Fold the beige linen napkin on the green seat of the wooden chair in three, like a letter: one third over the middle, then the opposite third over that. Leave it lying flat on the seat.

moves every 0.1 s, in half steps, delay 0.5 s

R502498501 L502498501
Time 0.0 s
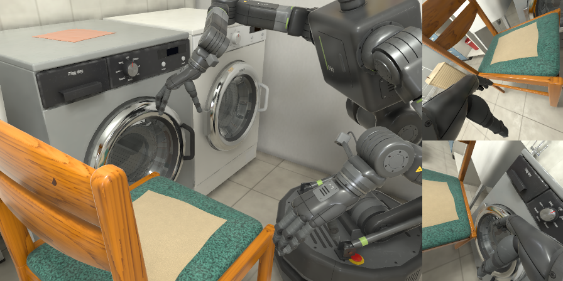C527 R476596492500600500401500486096t515488623i521606624m504606625r487607622l472604602e512532573 L547618379500600500599500514096t515512623i521394624m504394625r487393622l472396602e644596389

hold
R504500500498500496500
R511504497494502491500
R517508492490504486500
R525512487487506483500
R532514482483506478500
R540514478479508470500
R545512474475510465500 L501496503
R551510471471512460500
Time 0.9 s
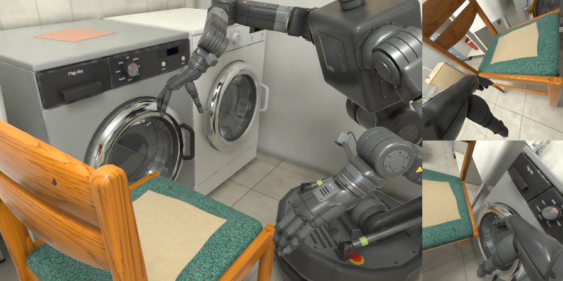C527 R478597491504600498401504487096t515488623i521606624m504606625r487607622l472604602e512533573 L547618379500600500599500514096t515512623i521394624m504394625r487393622l472396602e644596389

R556504467467514455500e503528514
R557494462463518451500e505530515
R556486460461520445500e506536513
R554474456459524441500e508542514
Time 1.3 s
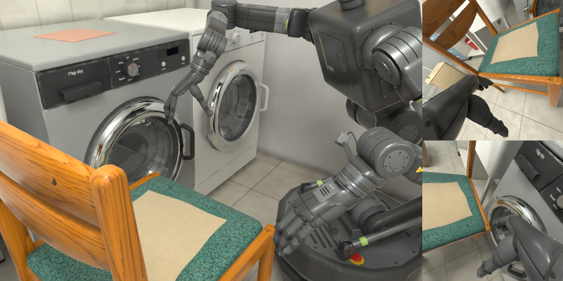C527 R485600486521597484402520491096t515488623i521606624m504606625r487607622l472604602e512536574 L547618379500600500599500514096t515512623i521394624m504394625r487393622l472396602e644596389

R548462457457528437500e511544516
R540448459453530432500e513548520
R526436462452532430500e515548521
R510426469451536427500e517550522
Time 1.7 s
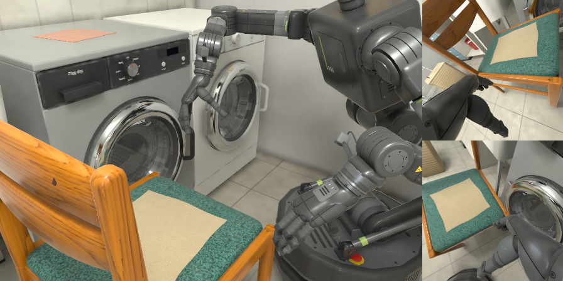C527 R497600478546579459412547493096t515488623i521606624m504606625r487607622l472604602e513542577 L547618379500600500599500514096t515512623i521394624m504394625r487393622l472396602e644596389

R493416477450540421500e521550523
R474412488452542418500e523550524
R453414504453544416500e526550523
R432418519451546413500e529552525
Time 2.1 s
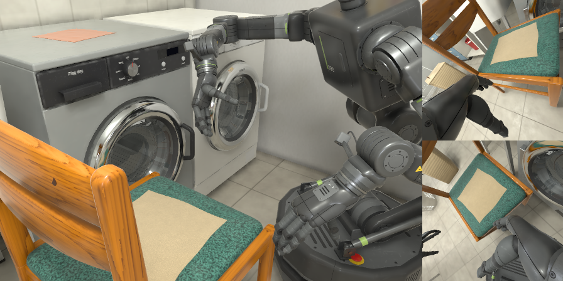C527 R506590467561537430439578488096t515488623i521606624m504606625r487607622l472604602e515551580 L547618379500600500599500514096t515512623i521394624m504394625r487393622l472396602e644596389

R413428537451546413500e532550527
R399442552452546411500e535548527
R388458569454548407500e538546526
R375478571454550407500e529540514
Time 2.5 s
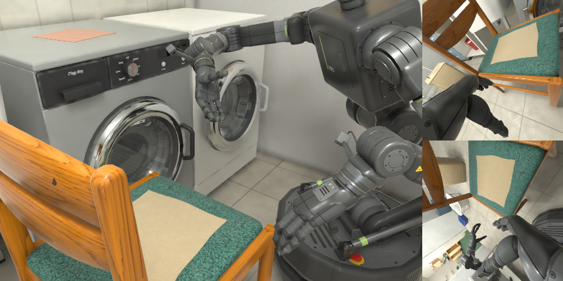C527 R503571462543480412481593470096t515488623i521606624m504606625r487607622l472604602e518560584 L547618379500600500599500514096t515512623i521394624m504394625r487393622l472396602e644596389

R353500557455554403500e513536491
R344528541460558399500e496532469
R354560536464556395500
R378592537468554393500
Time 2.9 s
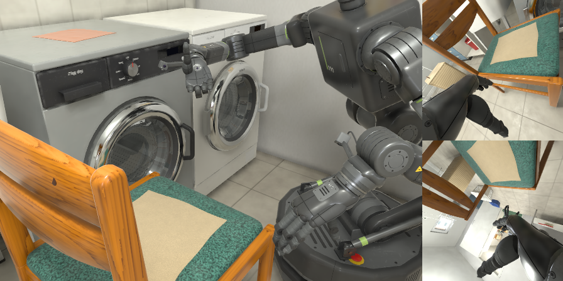C527 R483557470489441420521577440096t515488623i521606624m504606625r487607622l472604602e524569590 L547618379500600500599500514096t515512623i521394624m504394625r487393622l472396602e644596389

R408618534472550390500e492528460
R440638528476544391500e492528460
R473646514480536393500e492524457
R496638481481530396500e482516439
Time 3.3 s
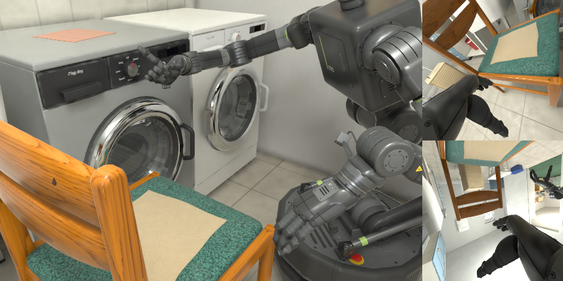C527 R451559483425452454531536412096t515488623i521606624m504606625r487607622l472604602e527576589 L547618379500600500599500514096t515512623i521394624m504394625r487393622l472396602e644596389

R509618440480526400500e469504414
R522598412480522407500e464492399
R533594410482522413500t513495500e467488399
R536578416486522425500t520493501e473486408 L499498502
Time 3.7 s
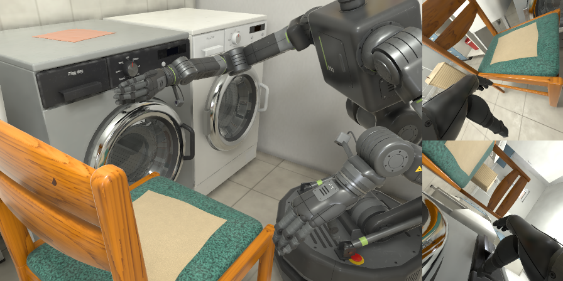C527 R433586491402515488512500401096t515488623i521606624m504606625r487607622l472604602e526581582 L547618379500600500599500514096t515512623i521394624m504394625r487393622l472396602e644596389

R537532415486518439500t504498500e475476411
R540518421492516448500t499500500e483472418
R539512430494516454500e487472423 L502496501
R538510439497514460500e491476431
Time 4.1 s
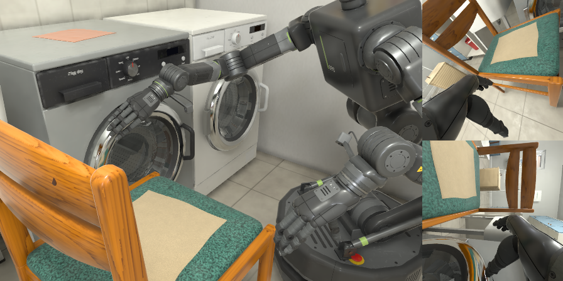C527 R436611478431572497489486402096t508491623i521606624m504606625r487607622l472604602e520582566 L547618379500600500599500514096t515512623i521394624m504394625r487393622l472396602e644596389

R536504447498514466500e496476439
R533500455500512469500e496478446 L502498501
R530498464500510474500e498482454
R525498471500508481500e500486462
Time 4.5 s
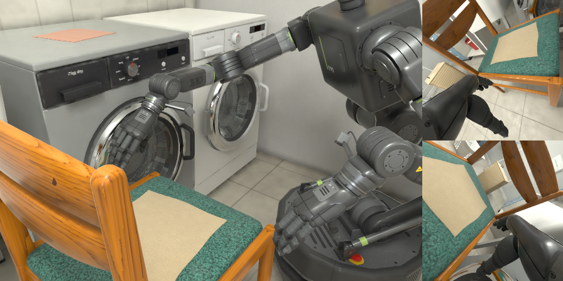C527 R445621462466594498470487405096t516487623i521606624m504606625r487607622l472604602e516578549 L547618379500600500599500514096t515512623i521394624m504394625r487393622l472396602e644596389

R520496479501506487500e502488471
R513494487501504491500e501490479
R508496495499502494500
R504496498
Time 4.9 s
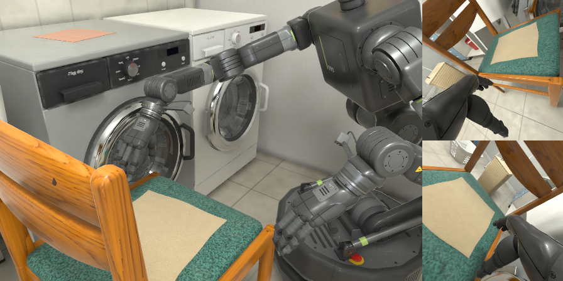C527 R452622451490599499459495409096t515487623i521606624m504606625r487607622l472604602e514573537 L547618379500600500599500514096t515512623i521394624m504394625r487393622l472396602e643596389

hold
R502498501500500500500
hold
Rt500501500i500499500m500499500r500499500l500499500 L501498503t500499500i500501500m500501500r500501500l500501500
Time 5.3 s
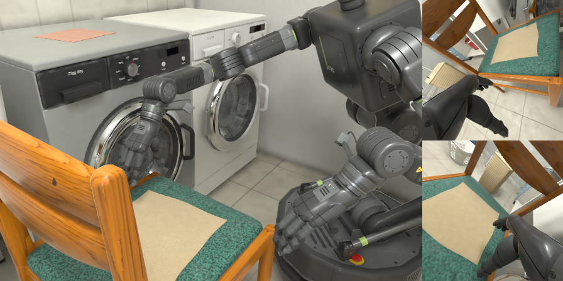C527 R456622447499600499455499410096t515487623i521606624m504606625r487607622l472604602e514571531 L547618379500600500599500514096t515512623i521394624m504394625r487393622l472396602e644596389

Rt500507501i500494501m500493500r500493500l500495503 L481500519500492500500t500494501i500506501m500507500r500507500l500505503
Rt500512501i500489501m500488500r500488500l500492504 L455502542500480500500t500489501i500511501m500512500r500512500l500508504
Rt500515501i500486501m500488500r500488500 L431502561499470502500t500485501i500514501m500512500r500512500
Rt500513500i500488500m500488500r500488500l501493503 L419502572499466502500t500487500i500512500m500512500r500512500l501507503e393546494
Rt500503500i500499500m500499500r500494500l501494503 L413502578499464502500t500494500i500502500m500502500r500506500l501506503e372554509
Rt500516500i500493500m500495500r500494500l500493502 L412502580499462502500t500499500i500499500m500501500r500501500l500507502
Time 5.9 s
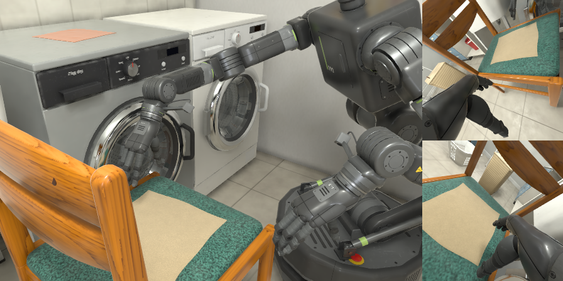C527 R456622447500600499455499411096t515488623i521605624m504606625r487607622l472604602e514571531 L547618379500600500599500514096t515512623i521395624m504394625r487393622l472396603e644596389

Rt500503500i500497500r500498500 L412504580499462502500t500498500i500503500m500504500r500503500
Ri500497500m500495500r500498500l500498500 L411504581499462502500t500484499i500508500l500502500
Rl500500499 L411504581500464500500t499500500i500499500m500501500r500501500l500497499
Rl500500499 L413502578500464500500t500502500i500501500m500502500r500501500l499496499
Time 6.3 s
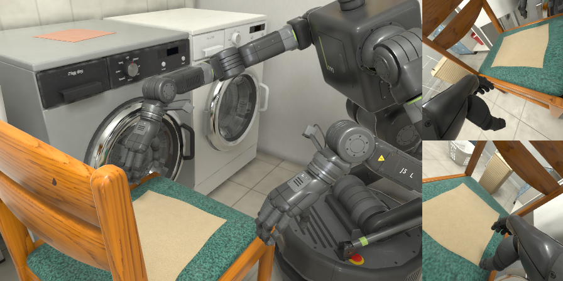C527 R456622447500600499455499411071t515504624i521589626m504591625r488591622l472595607e514571531 L535619389500600500595500531071t515496624i521411626m504409625r488408622l472405607e630602387

Rm500499500l500500499 L419502572499466502500
Rl499505498 L428502566499470502500i500502500l499497499
L453500544499480502500l499498499
L480498521
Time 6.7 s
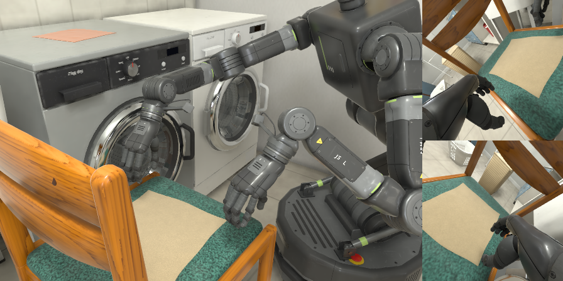C527 R456622447500600499455499411061t515510624i521585626m504587625r488587622l473585610e514570531 L517621405500600500583501555061t515490624i521414626m504413625r488413622l473415610e602613395

hold
Rl500500499 Ll500498499
hold
Rl499505498
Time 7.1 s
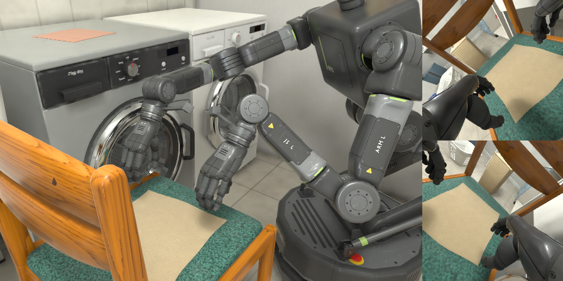C527 R456622447500600499455499411062t515509624i521586626m504585625r488586622l474582611e514570531 L501622420499600499568501573062t515491624i521415626m504415625r488414622l472412610e579616411

hold
R503494502 L503496502
hold
Rl499500500
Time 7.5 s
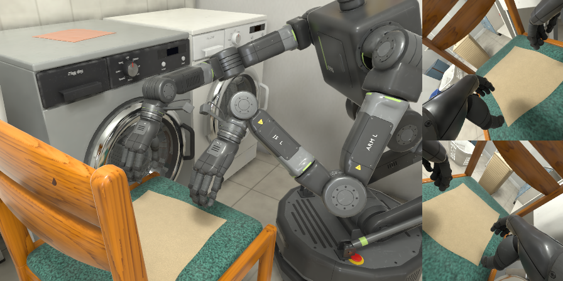C527 R456622447500600499455499411062t515509624i521586626m504585625r488586622l474583611e514570531 L498622422499600499565501576062t515491624i521415626m504415625r488414622l473414610e576615414

hold
hold
R503502502l499506498e503512495 L502502501
R503522502501500498500l499506498e505550492 L502518501501500498500e499532535
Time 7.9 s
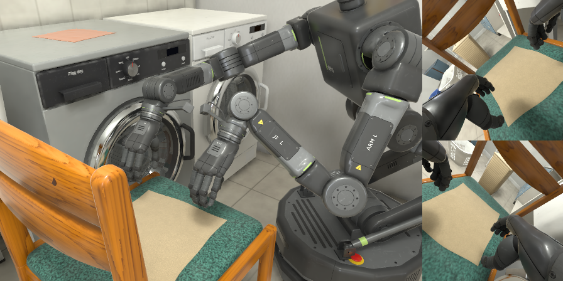C527 R456622447500600499455499411062t515509624i521586626m504585625r488586622l474584610e514570531 L498622422499600499565501576062t515491624i521415626m504415625r488414622l473415610e576615414

R503544502e506592490 L502540501499500497500e498566567
R503556502e501616491 L501552503499500497500e494584581
R499542502l500500499e497612493 L499542502e487582581
R499516502e500588488 L502520501499500502500e482562581
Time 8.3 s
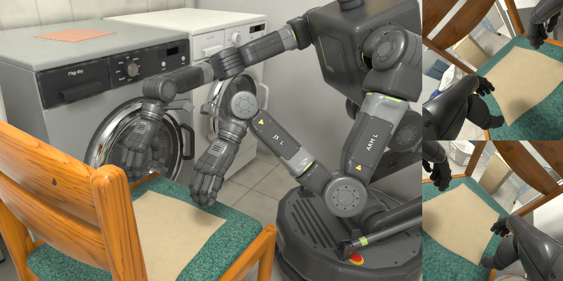C527 R456622447500600499455499411062t515509624i521586626m504585625r488586622l473582611e514570531 L498622422499600499565501576062t515491624i521415626m504415625r488414622l473415610e576615414

R499490502498500503500l499505498e505548484 L502496501498500503500e486530574
Re507516488 Le494504548
hold
hold
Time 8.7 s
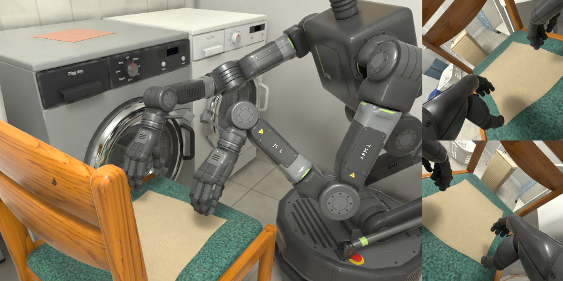C527 R457630447501600500455500411062t515508624i521586626m504585625r488586622l473584611e515586530 L498629422501600500565500576062t515491624i521415626m504415625r488414622l473415610e577626424

Rl500500499 L500502500
R502498501
R496498491l499505499 L494500491e497500486
R488504474502500501500e490468470 L485504474e493498462
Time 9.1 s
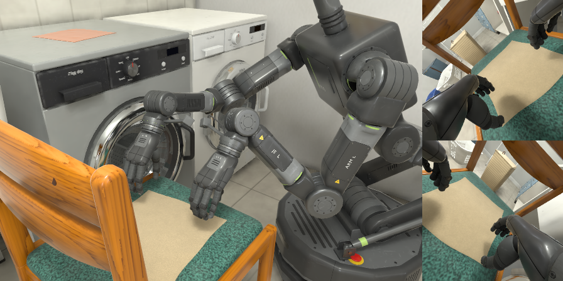C527 R456631447499600498455498411062t515508624i521586626m504585625r488586622l474583611e515598528 L498631422499600499565501576062t515491624i521415626m504415625r488414622l473415610e574634438

R482512461e489454458 L480512461e491496454
R478516460e490450451 L477518457e495498464
R482522468500500500500e495458455 L482524465e501500479
R488526478e500470462 L487528475e508502479
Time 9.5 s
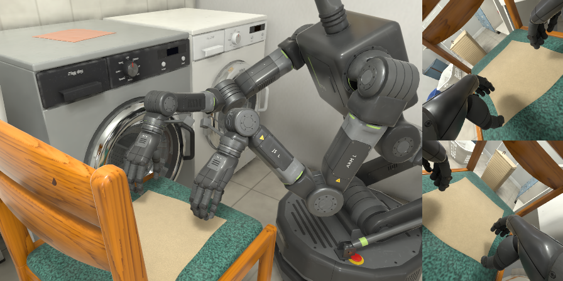C527 R456632447500600499455499411062t515508624i521586626m504585625r488586622l474581611e516598528 L498631422499600499565501576062t515491624i521415626m504415625r488414622l473415610e574634438

R495530490e503482473 L493532489e514502474
R499528497e503492483 L498530496e518502476
R502524501e505498489 L500526500e516502479
R502520504e504500490 L502522501e513502480
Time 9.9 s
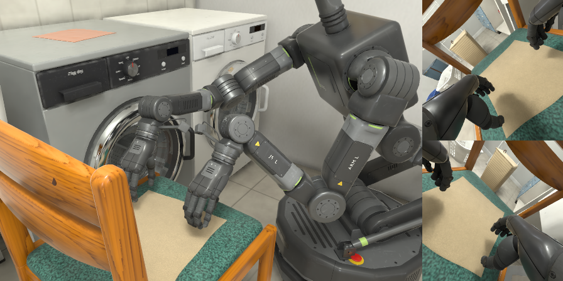C527 R453634441500600500455500410062t515508624i521586626m504585625r488586622l473588610e514591521 L494634416500600499565501576062t515491624i521415626m504415625r488414622l473415610e573633431

R502516504e503498492 L502514501e508500484
hold
L502504501
hold
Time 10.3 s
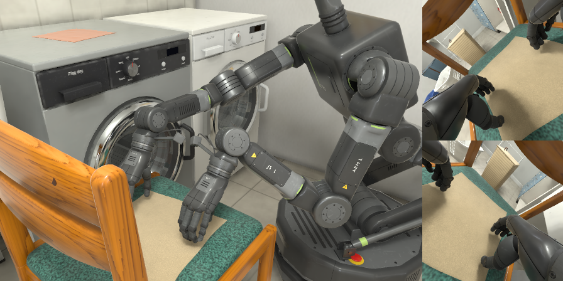C527 R451640437500600500456500410062t515508624i521586626m504585625r488586622l473588610e514586516 L492640413500600499565501576062t515491624i521415626m504415625r488414622l473415610e575634427

hold
Rt499500500 L502504501500500500500e503502492
R502506504t500504500i500498499m500497500r500497500 L502506501t500497500i500502500m500503500r500503500l499497499e502500485
Rt500506500i500496500m500495500r500495500l500498500 Lt500495500i500504500m500505500r500505500l499499499
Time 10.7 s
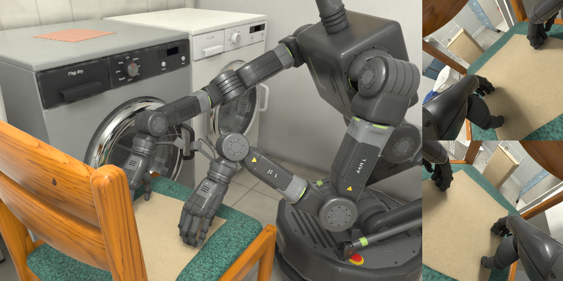C527 R451643437499600500456499410062t515508624i521586626m504585625r488586622l473588610e514586515 L492643412499600499565501576062t515491624i521415626m504415625r488414622l473415610e577634424

Ri500495500r500495500 Lt500494500r500505500l499499499
Ri500495500m500495500r500495500l500498499 Li500504500m500505500r500505500l499498499
Rt500506500i500495500m500495500r500495500l500497499 Li500504499m500505500r500505500l499497498
Ri500495500m500495500r500495500l500496500 Lt501494500i500505499m500505500r500505500l499497498
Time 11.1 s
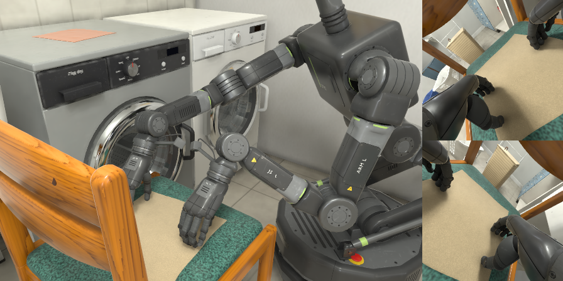C527 R451643437499600500456499410062t515508624i521585626m504585625r488586622l473588610e514586515 L492643412499600499565501576062t515492624i521415626m504415625r488414622l473415610e577634423

Ri500495500m500496500r500495500l500495500 Li500505500m500505500r500505500l499492498
Rt500505500i500495500m500496500r500495500l500495500 Li500504500m500505500r500505500
Rt500506500i500495500m500496500r500495500l500495500 Lt501494500i500504500r500505500
Ri500495500m500496500r500495500l500495500 Li500504500m500504500r500505500
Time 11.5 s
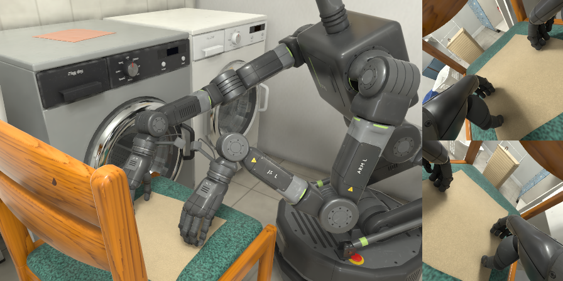C527 R451643437499600500456500410055t515510624i521580625m504580625r488580622l473585609e514586515 L492643413499600500565501576056t514490624i521419626m504420625r488420622l473418611e577633422

Rt500506500i500495500m500496500r500495500l500495500 Lt501494500i500504500m500504500r500505500
Ri500494500m500496500r500495500l500495500 Lt501494500i500504500m500504500r500505500
Rt501506500i500494500m500496500r500495500l500495500 Li500504500m500504500r500505500
Rt501506500i500494499m500496500r500495500l500495500 Lt501494500i500504500m500504500r500505500
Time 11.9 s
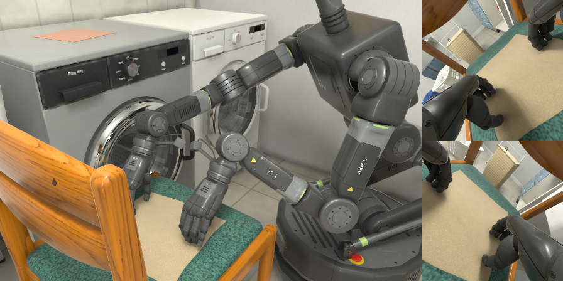C527 R451643437499600500456499410048t515512624i521575625m504574625r488573622l473579609e514586515 L492643413499600500565501576049t514489624i521425625m504425625r488427622l472411609e577633422

Rt501506500i500494499m500496500r500495500l500495500 Li500504500m500504500r500505500
Rt500506500i500495500m500496500r500495500l500495500 Lt501494500i500504500m500504500r500505500
Rt500506500m500496500r500495500l500495500 Li500504500m500504500r500505500
R502506501t500506500i500496500m500496500r500495500l500495500 Lt500494500i500504500m500504500r500505500
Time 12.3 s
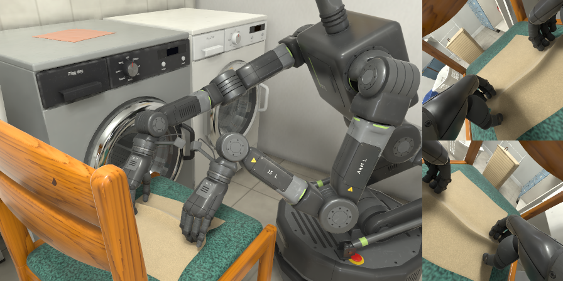C527 R451643437499600500456499410039t514516624i521570626m504569625r488567622l473572609e514586515 L492643413499600500565501576042t514487624i521429625m504430625r488433622l472410609e577633422

Rt500507500i500495500m500496500r500495500l500495500 Li500504500m500504500r500505500
Rt500507500i500495500m500496500r500495500l500495500 Lt500494500i500504500m500505500r500505500
Rt500508500i500495500m500496500r500494500l500495500 Lt501494500i500505500m500504500r500505500
Rt500508500i499494500m500496500r500494500l500495500 Lt501494500i500505500m500505500r500505500
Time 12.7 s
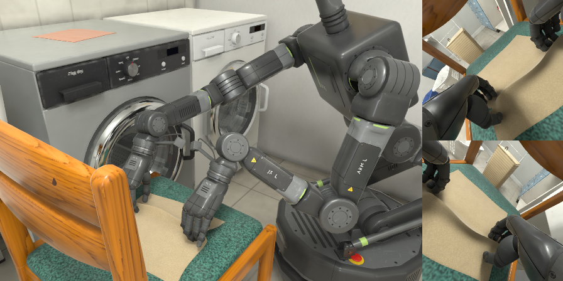C527 R451643438500600500456500410030t515519624i521564625m504564625r488560622l472566609e514586515 L492643413499600500565501576035t515484624i521434625m504434625r488440622l472410609e577633422

Rt500508500i499494500m500495500r500494500l500495500 Lt501494500i500505500m500505500r500506500
Rt500509499i500494499m500495500l500495500 Lt501493500i500505500m500505500
Rt501509499i500494499m500495500l501495500 Li500506500m500505500
Rt501508499i500495499m500495500l501495500 Lt501493500i500506500m500505500
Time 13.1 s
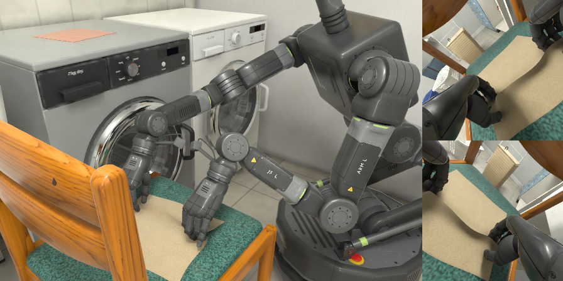C527 R451643437500600500456500410021t515523625i522559626m504559625r488554622l472559609e514586515 L492643413499600500565501576028t514481624i521439625m504439625r488446622l472410609e577633422

Rt501502500i500495499m500495500 Lt500493500i500507499m500505500
Rt501505499i500498499m500499499 Lt500493500i500508498m500505500
Rt501514497i499495498m500498498 Lt500494499i499505499m500501500
Rt502522494i499491497m500496498 Lt501486496i499508497m500503498
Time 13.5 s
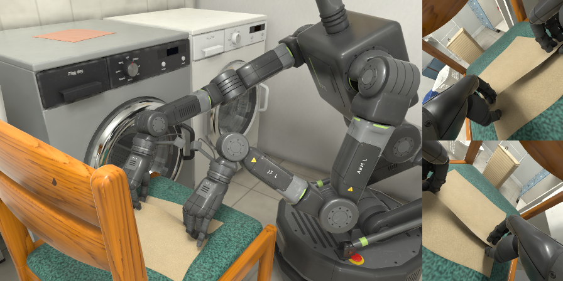C527 R451643437499600500456500410007t514530625i521551625m504553625r488547622l472553609e514586515 L492643413499600500565501576018t514477625i521444626m504445625r488452622l472410609e577633422

Rt503526491i499489495m500495497 Lt502479494i498511496m500504498
Rm501494498 Lt502477493i499512495m500505498l501501500
Rt503522492
hold
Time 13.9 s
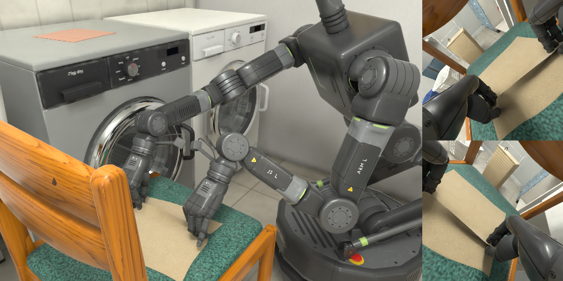C527 R451643437499600500456499410004t514530625i521549625m504550625r488547622l473548609e514586515 L492643413499600500565501576007t515473625i522450626m504451625r488453622l472410609e577633422

Rm500493497 Li495508496m501504498l500501500
Lt502481494
Ll500502500
Li498511495
